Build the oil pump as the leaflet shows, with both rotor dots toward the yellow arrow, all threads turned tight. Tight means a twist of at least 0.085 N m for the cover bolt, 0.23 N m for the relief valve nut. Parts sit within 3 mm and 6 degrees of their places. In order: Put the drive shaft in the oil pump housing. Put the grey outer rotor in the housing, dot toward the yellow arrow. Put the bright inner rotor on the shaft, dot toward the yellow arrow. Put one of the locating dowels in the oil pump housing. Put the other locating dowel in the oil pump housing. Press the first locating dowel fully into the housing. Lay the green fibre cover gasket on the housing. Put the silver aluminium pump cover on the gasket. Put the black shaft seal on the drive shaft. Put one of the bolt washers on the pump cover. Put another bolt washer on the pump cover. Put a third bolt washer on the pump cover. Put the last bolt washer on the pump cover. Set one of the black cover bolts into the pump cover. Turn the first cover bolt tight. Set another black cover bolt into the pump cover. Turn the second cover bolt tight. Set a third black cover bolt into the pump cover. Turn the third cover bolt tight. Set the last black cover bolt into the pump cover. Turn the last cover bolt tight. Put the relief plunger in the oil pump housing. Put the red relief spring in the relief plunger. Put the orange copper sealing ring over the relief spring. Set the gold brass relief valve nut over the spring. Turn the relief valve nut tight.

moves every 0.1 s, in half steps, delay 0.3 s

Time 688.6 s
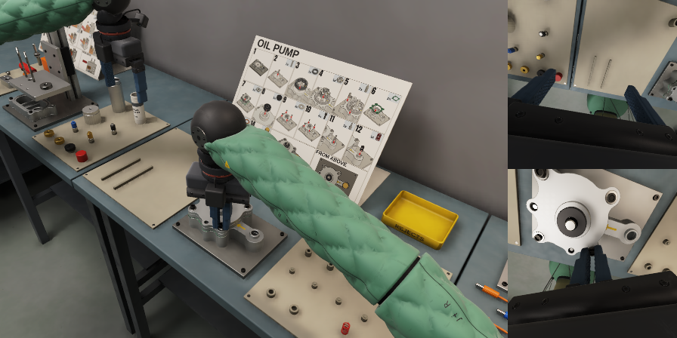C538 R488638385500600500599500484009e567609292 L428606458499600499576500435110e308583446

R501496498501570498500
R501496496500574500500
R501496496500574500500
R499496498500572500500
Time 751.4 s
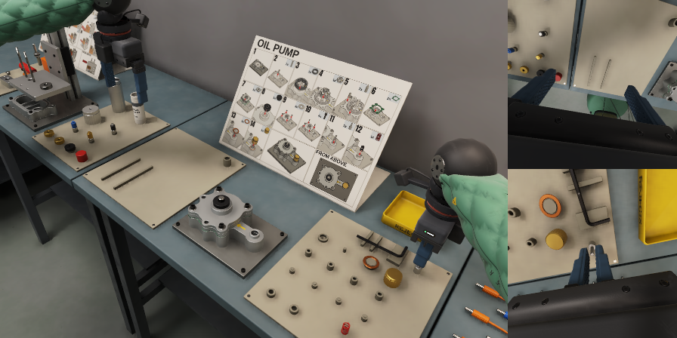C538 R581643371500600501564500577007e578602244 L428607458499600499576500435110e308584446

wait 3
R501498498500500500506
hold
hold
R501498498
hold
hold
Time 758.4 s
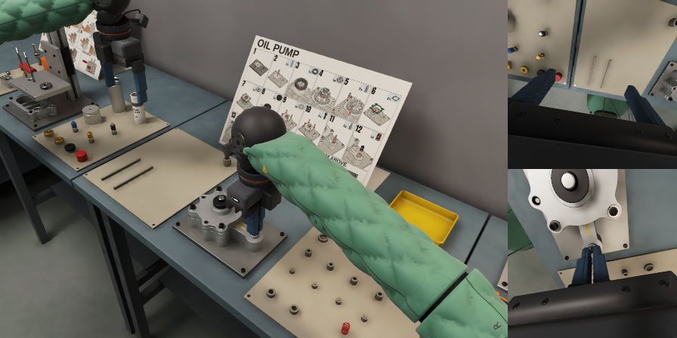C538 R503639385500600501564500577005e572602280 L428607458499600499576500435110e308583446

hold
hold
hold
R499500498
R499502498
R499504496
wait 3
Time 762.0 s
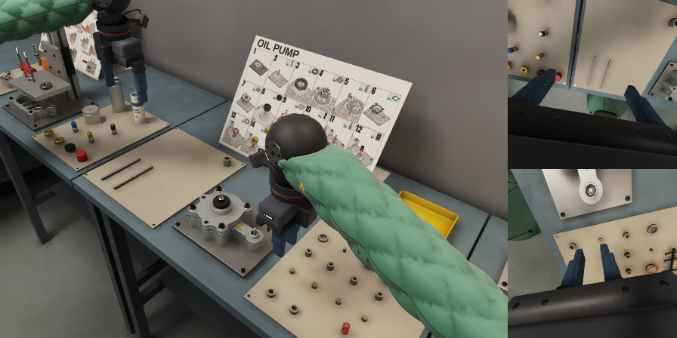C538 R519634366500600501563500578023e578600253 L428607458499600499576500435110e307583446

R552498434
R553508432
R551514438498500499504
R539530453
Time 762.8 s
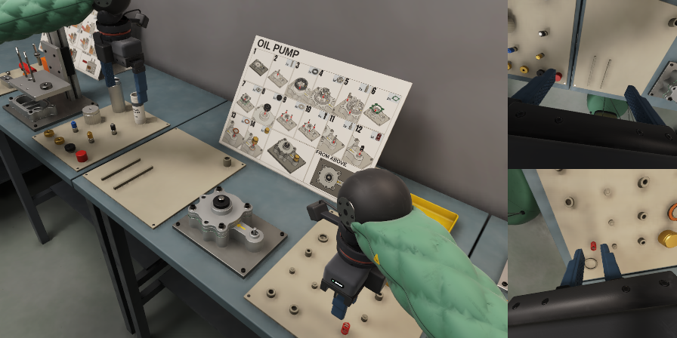C538 R539639341500600500563500578027e577602221 L428606458499600499576500435110e308583446

hold
hold
hold
hold
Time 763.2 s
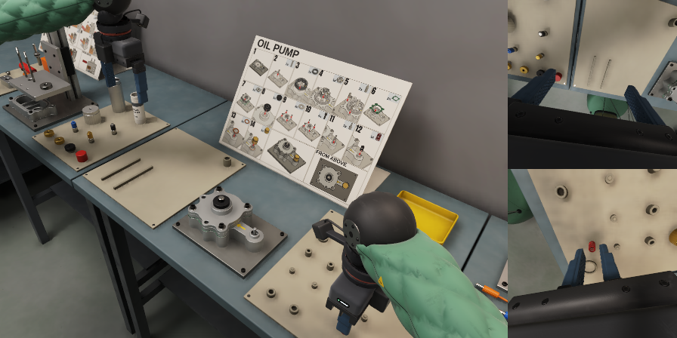C538 R541644340500600500563500578024e577603219 L429607458499600499576500435110e308583446

hold
hold
R496496499
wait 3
R500500500
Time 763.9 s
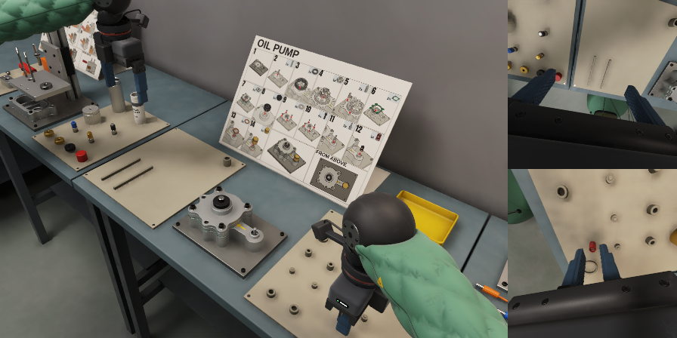C538 R540644340500600500563500578024e577603219 L429607458499600499576500435110e308583446

R500502500
R500506500
R501506498502502499500
R501506498
R498506499
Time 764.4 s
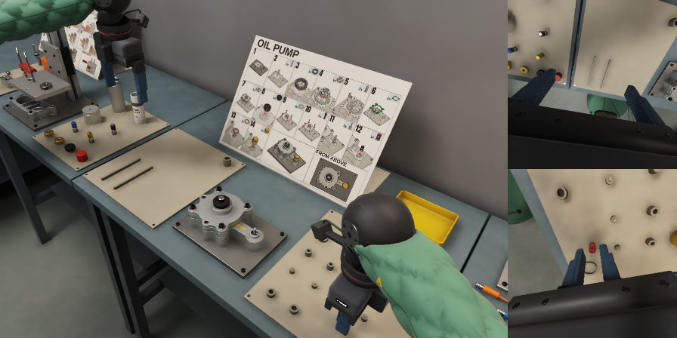C538 R540645340500600500563500578024e577603219 L429607458499600499576500435110e308583446

R498506499
R498506499
R501504498
R501504498
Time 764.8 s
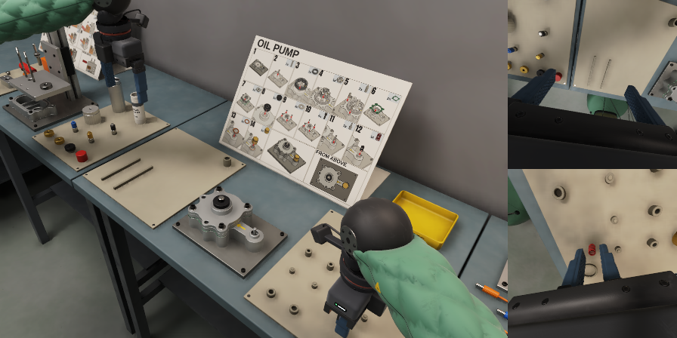C538 R540647340500600501564499577024e577604219 L428607458499600499576500435110e308583446

hold
R498498499
R498496499500500500497
R498496499500500500508
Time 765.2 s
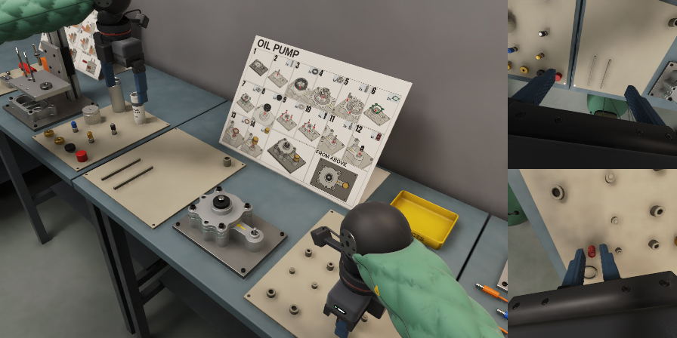C538 R541648340500600501564499577024e576605219 L429607458499600499576500435110e308583446

R499498498500500500497
hold
hold
R500498500500500500497
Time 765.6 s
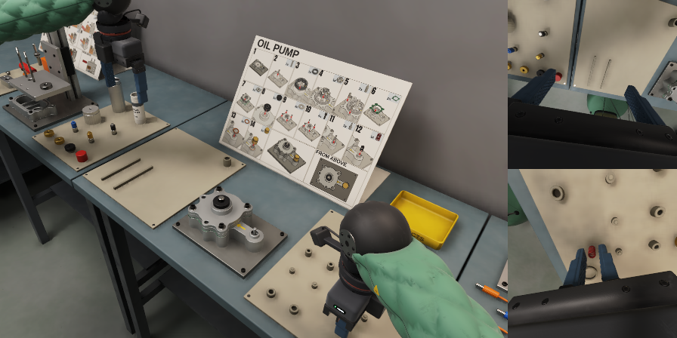C538 R540648340500600501564499577020e577605219 L429607458499600499576500435110e308583446

hold
R499496498500500500497
R499496498
R499496498500500500497
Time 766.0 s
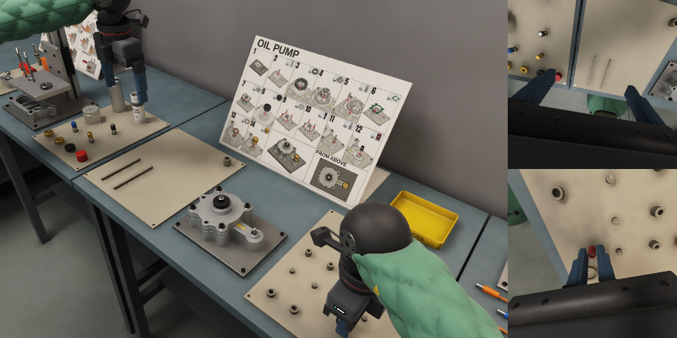C538 R540648340500600501564499577015e577605219 L429607458499600499576500435110e308583446

hold
hold
R500498500500500500496
R500498500500500500508
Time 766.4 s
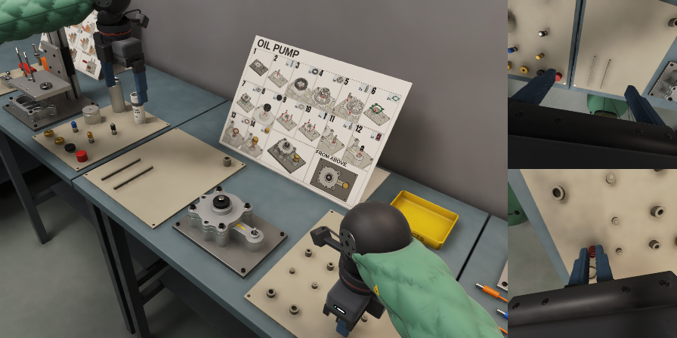C538 R540648340500600501564500577011e577605219 L429607458499600499576500435110e308583446

hold
R499498498
hold
hold
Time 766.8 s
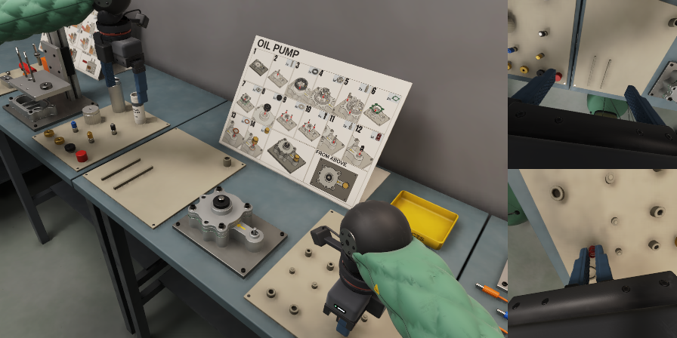C538 R540648340500600500564500577011e577605219 L429607458499600499576500435110e308583446

hold
R499492498
R498486499
R500474500
R500462500
R498448501
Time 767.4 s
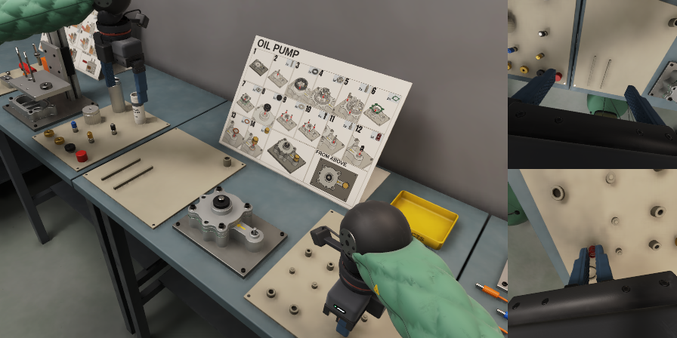C538 R540647340500600500564500577011e577604219 L429607458499600499576500435110e308583446

R490442507e504478528
R476450524
R463466541
R453480555
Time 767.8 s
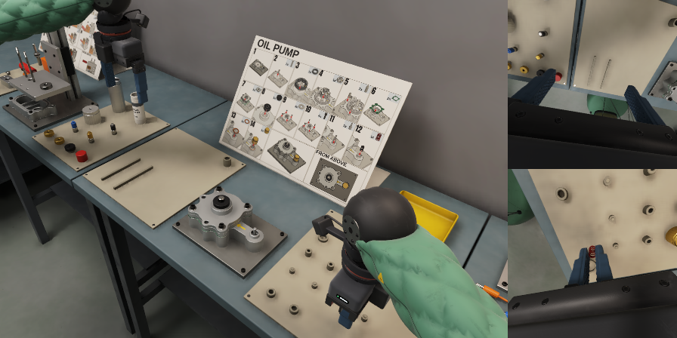C538 R540639341500600501564499577011e577601221 L429607458499600499576500435110e308583446

R450488558
R450490558
R450490558
R450490558
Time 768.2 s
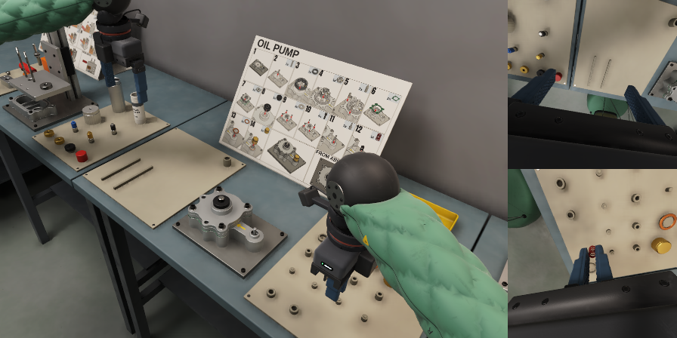C538 R532633350500600500564500577011e578599236 L428607458499600499576500435110e308584446

R450492558e493496588
R450492558
R450492558
R450494558
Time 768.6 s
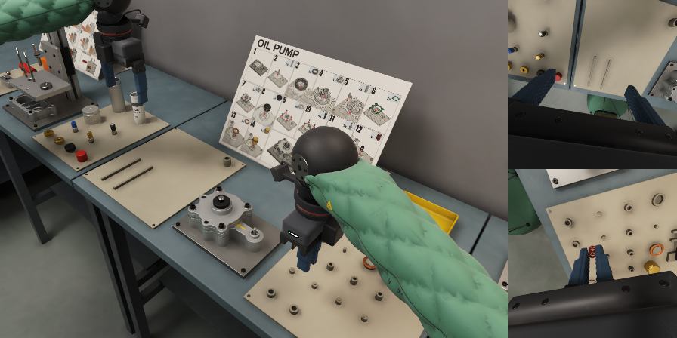C538 R522632362500600500564500577011e578599253 L428607458499600499576500435110e308583446

R450492558
R453492553
R458494546
R469502535
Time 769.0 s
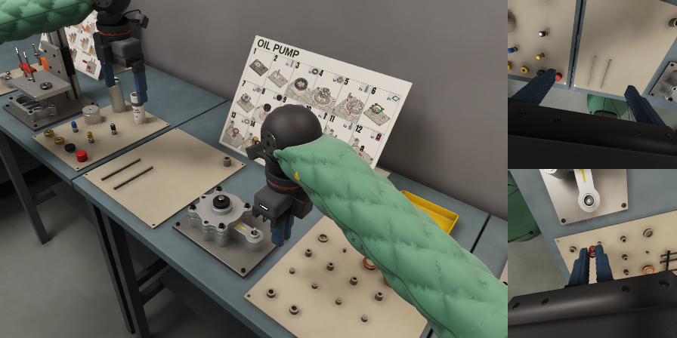C538 R512631375500600500564500577011e575598270 L428607458499600499576500435110e308583446

R479510523
R491514510
R498510501
R501504498
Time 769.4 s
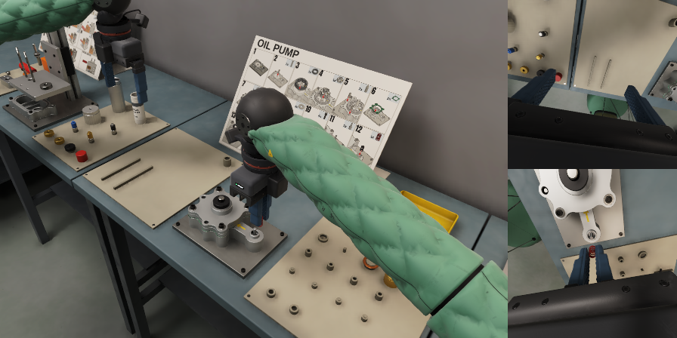C538 R504631384500600500564500577011e572598281 L428607458499600499576500435110e308583446

hold
hold
hold
hold
